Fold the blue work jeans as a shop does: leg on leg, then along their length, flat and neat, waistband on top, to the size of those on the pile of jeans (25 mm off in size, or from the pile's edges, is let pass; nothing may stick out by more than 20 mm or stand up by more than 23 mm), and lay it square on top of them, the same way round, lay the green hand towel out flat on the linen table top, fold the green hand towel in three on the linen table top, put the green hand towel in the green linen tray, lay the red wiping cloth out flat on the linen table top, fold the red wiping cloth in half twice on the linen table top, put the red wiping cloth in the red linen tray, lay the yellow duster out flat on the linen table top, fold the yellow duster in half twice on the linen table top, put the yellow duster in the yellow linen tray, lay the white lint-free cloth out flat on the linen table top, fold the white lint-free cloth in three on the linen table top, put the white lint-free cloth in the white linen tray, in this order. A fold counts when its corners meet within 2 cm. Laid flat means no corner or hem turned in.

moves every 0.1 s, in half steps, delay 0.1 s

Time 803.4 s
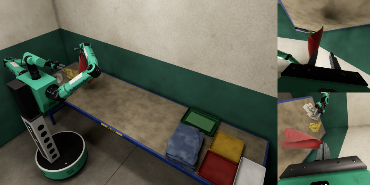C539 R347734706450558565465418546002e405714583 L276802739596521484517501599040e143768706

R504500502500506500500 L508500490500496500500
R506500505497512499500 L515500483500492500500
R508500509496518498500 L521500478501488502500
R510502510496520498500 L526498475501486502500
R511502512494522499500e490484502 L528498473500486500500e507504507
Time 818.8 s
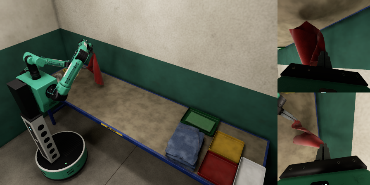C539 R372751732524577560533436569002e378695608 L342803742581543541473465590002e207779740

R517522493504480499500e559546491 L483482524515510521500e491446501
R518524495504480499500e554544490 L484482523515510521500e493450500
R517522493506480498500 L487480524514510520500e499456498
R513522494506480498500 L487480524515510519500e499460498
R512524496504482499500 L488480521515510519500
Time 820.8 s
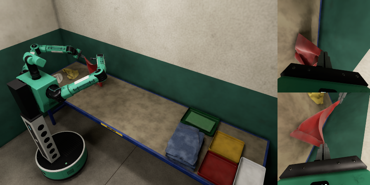C539 R386780732477565572481424562002e413739600 L333784769552570549545429554002e212742738

R501506497
L497496499501500502500
hold
hold
hold
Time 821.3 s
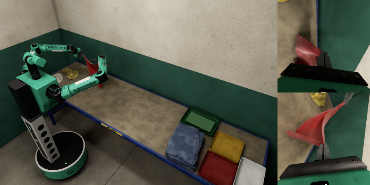C539 R387782732473564572478423560002e414742600 L333782771550570551549429550002e213740737

hold
hold
L496500498
hold
hold
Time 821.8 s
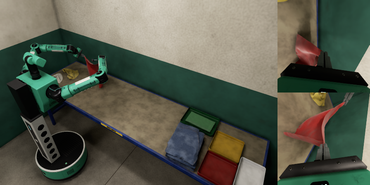C539 R387782732474564572478423560002e414742600 L333782771550570551549429550002e212740737

hold
hold
hold
hold
hold
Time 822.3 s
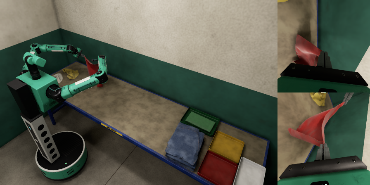C539 R387782732474564572478423560002e414742600 L333783771550571551549429550002e212741737

hold
hold
hold
hold
hold
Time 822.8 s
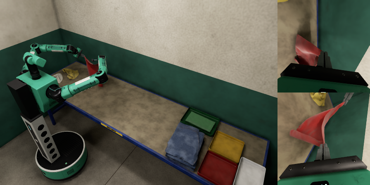C539 R387782732474564572478423560002e414742600 L333783771550571551549429550002e212741737

hold
hold
hold
hold
hold
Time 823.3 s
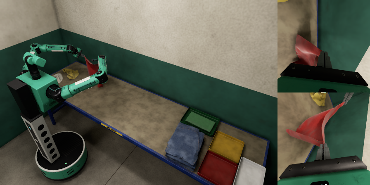C539 R387782732474564572478423560002e414742600 L333783771550570551549429550002e212741737

hold
hold
hold
hold
hold
